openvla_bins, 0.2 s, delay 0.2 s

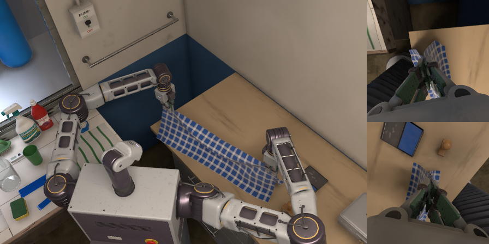R 370 199 1552, 9 61 78, -64 64 -42, 3. L -74 -70 1814, 9 61 79, 65 -64 42, 3. Camera 1552, -8 -62 -78

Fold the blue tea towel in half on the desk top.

116 122 100 128 128 128 0 114 122 101 128 128 128 0
